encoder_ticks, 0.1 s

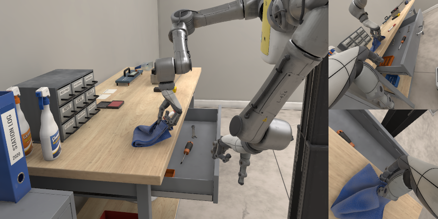R joints 82 15 -100 97 82 -58 -86, 520 109 227, 51 13 -85, -85 -1 -52, 8, tips 16 38 134, 26 62 136, 7 62 136, -11 44 70. L joints -14 100 -49 113 -152 -27 -156, 252 425 218, 17 -20 -97, -63 73 -26, 104, tips 9 10 133, 26 -112 135, 7 -113 135, -11 -44 71. Torso joints 923. Camera 282 1288 688, 18 -93 -32, -98 -18 -3
2978,2221,913,3155,2985,1385,1073,8,16,38,134,26,62,136,7,62,136,-11,44,70,1884,3183,1495,3328,318,1742,269,104,9,10,133,26,-112,135,7,-113,135,-11,-44,71,923

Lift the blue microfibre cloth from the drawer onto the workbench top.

2981,2212,890,3168,2968,1398,1107,5,16,39,135,26,61,135,7,60,135,-11,44,70,1884,3185,1495,3329,318,1742,269,104,9,10,133,26,-112,135,7,-113,135,-11,-44,71,922
